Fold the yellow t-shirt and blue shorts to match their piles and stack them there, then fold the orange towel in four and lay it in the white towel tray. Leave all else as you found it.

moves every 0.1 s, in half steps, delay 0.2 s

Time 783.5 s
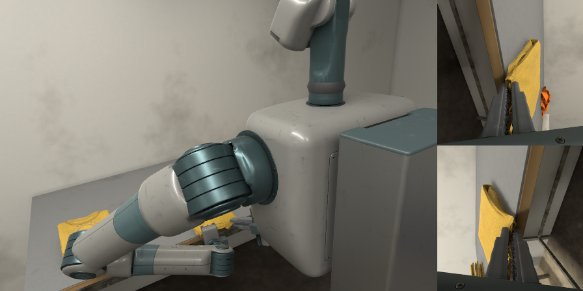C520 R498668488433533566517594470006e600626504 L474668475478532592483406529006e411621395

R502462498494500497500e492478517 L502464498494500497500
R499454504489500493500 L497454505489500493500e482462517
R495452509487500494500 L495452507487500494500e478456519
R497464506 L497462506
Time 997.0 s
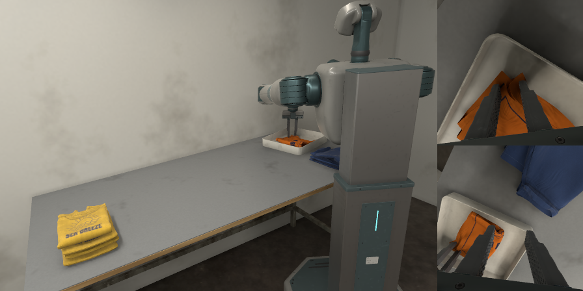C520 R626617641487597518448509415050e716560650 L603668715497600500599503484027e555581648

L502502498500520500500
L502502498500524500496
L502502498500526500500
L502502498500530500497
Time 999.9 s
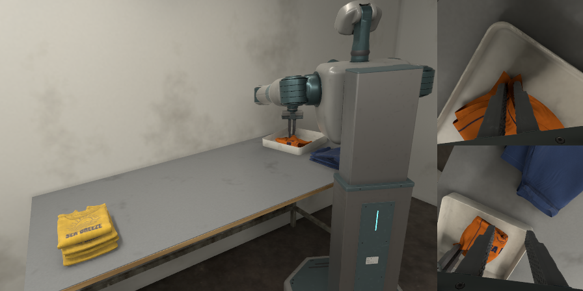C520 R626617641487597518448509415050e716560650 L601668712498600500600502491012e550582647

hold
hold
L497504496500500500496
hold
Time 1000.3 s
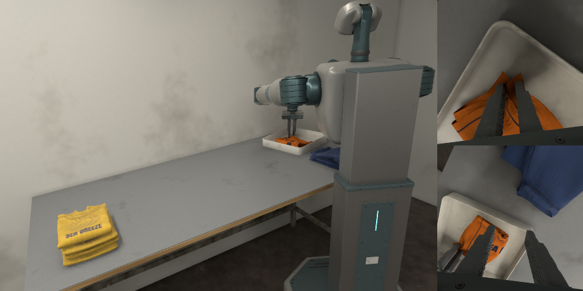C520 R626617641487597518448509415050e716560650 L601668712498600500600502492017e550582647

hold
hold
L497498496e509496505
L497494496
L497486496
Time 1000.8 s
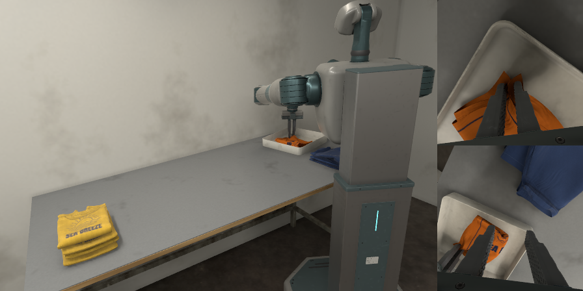C520 R626617641487597518448509415050e716560650 L601668712498600500600502492014e550581647

L498480498500500500504
L500474498
L499470496500500500515
L499466496
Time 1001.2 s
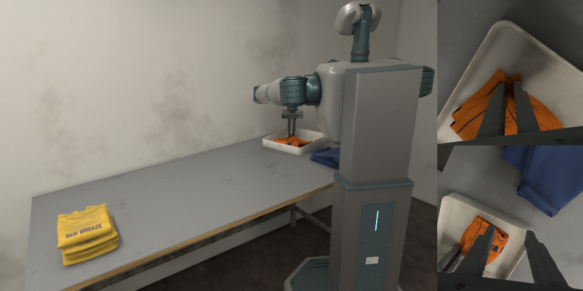C520 R626617641487597518448509415050e716560650 L601666712498600500600502492018e549579647

L500462498500500500523
L502458498
L502456498500500500515
L499458496
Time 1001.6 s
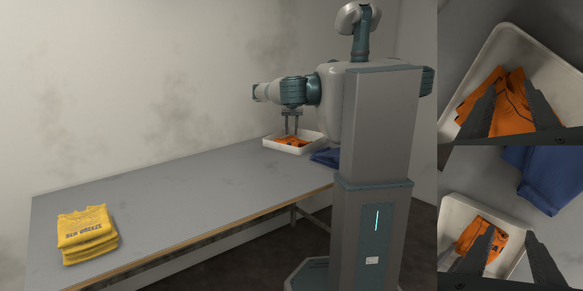C520 R626617641487597518448509415050e716560650 L601660712498600500600502492055e548576647

L497464496
L500476498
L500488498
hold
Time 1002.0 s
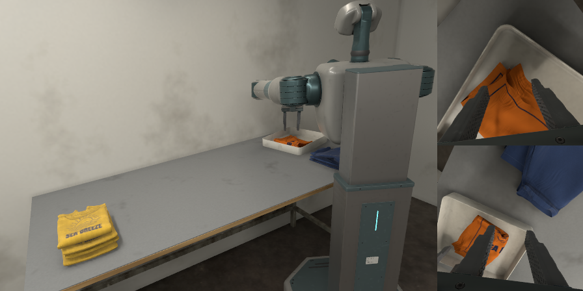C520 R626617641487597518448509415050e716560650 L601654712498600500600502492070e547573648

hold
L497488492500496500500
L496478488500494500500
L494466485500492500500
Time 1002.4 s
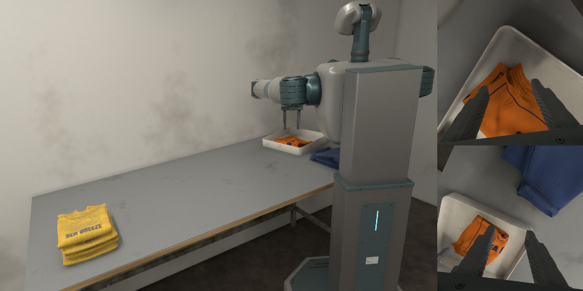C520 R626617641487597518448509415050e716560650 L601653712498600500600502492070e547573648

L492462483500490500500
L489458479500488500500e480474499
L485456478500486500500
L480452472500486500500
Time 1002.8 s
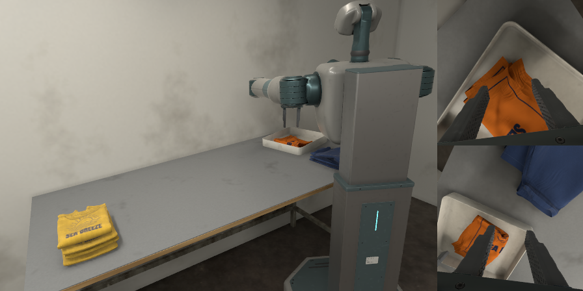C520 R626617641487597518448509415050e716560650 L600647709498600500600502498070e543570647

L479450467500486500500
L474450459500484500500
L472450455498484500500
L467450448498482500500
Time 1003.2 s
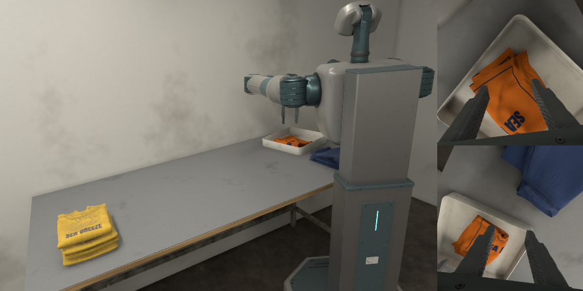C520 R626617641487597518448509415050e716560650 L596640704498600500600502506070e536565646

L464452442498482500500
L461454435498482500500
L456456429498482500500
L451458426498480500500e433476469
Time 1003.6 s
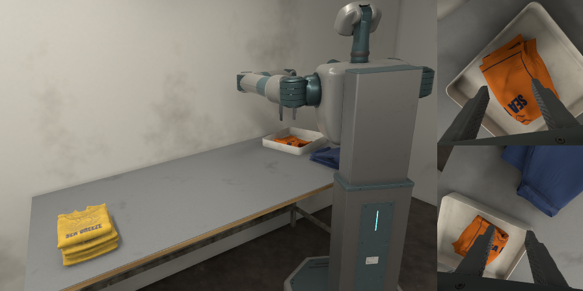C520 R626617641487597518448509415050e716560650 L590632696497600500599503517070e526561642

L449460420498480500500e428476463
L444464417498480500500
L442468413498482500500
L439472409498482500500
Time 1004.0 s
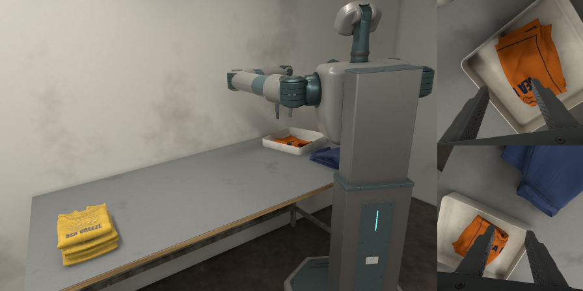C520 R626617641487597518448509415050e716560650 L582625683498600500596502528070e513557636

L439474407498482500500
L439478407498484500500
L441480409498484500500
L441484411498486500500e431494439
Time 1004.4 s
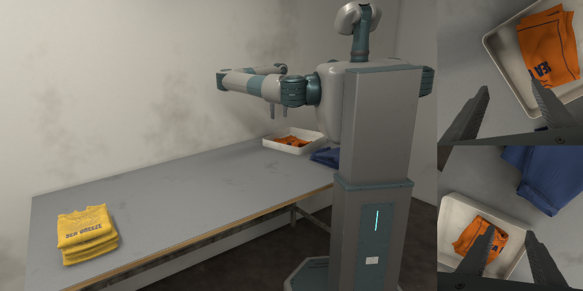C520 R626617641487597518448509415050e716560650 L572621668498600500593502538070e499555626

L444486415498486500500e435494438
L446490419498486500500e439494438
L449492422498488500500e445494439
L454494428498490500500e452496442
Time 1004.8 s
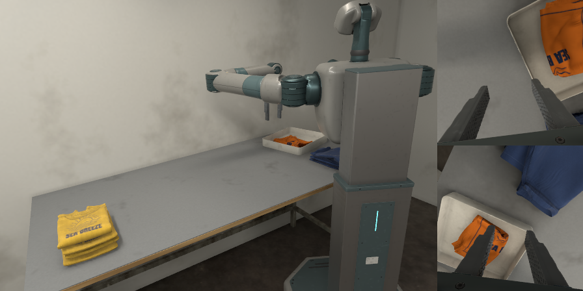C520 R626617641487597518448509415050e716560650 L562619654498600499589502545070e488554615

L459494437498490500500e458498447
L472494455e473506465
Le488502484
L497498490
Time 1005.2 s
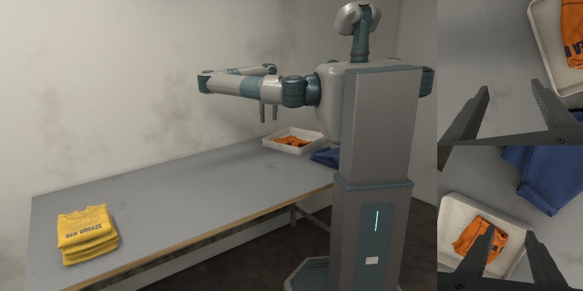C520 R626617641487597518448509415050e716560650 L554618643498600499586502551070e480554606

hold
hold
hold
hold
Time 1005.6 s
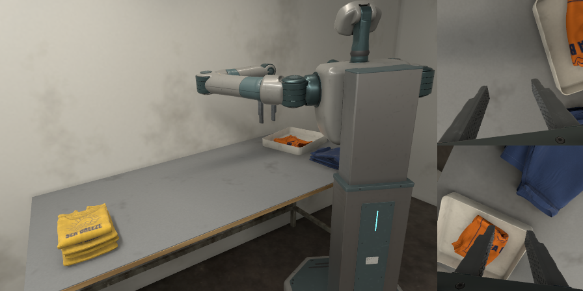C520 R626617641487597518448509415050e716560650 L554618642498600498586503551070e480554605

hold
L504498497
hold
hold
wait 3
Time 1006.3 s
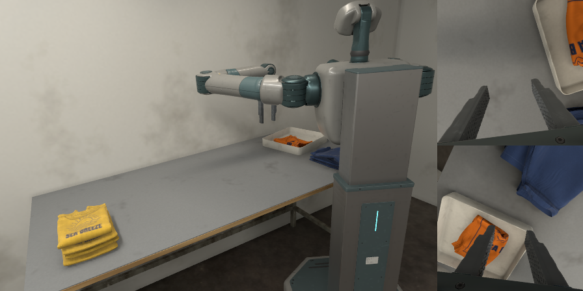C520 R626617641487597518448509415050e716560650 L554618642498600498586503551070e480554605

hold
hold
hold
hold
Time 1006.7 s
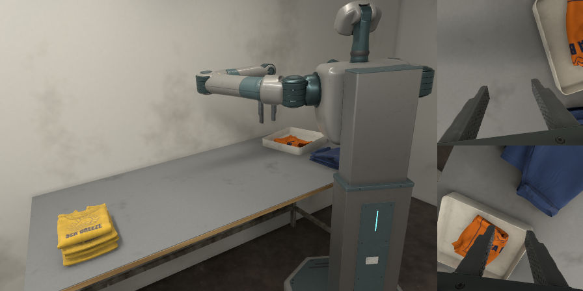C520 R626617641487597518448509415050e716560650 L554618642498600498586503551070e480554605

hold
hold
hold
hold
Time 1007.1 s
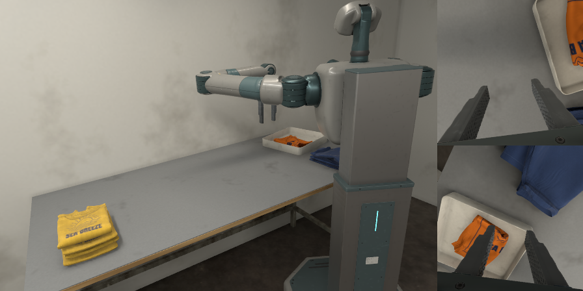C520 R626617641487597518448509415050e716560650 L554618642498600498586503551070e480554605

done
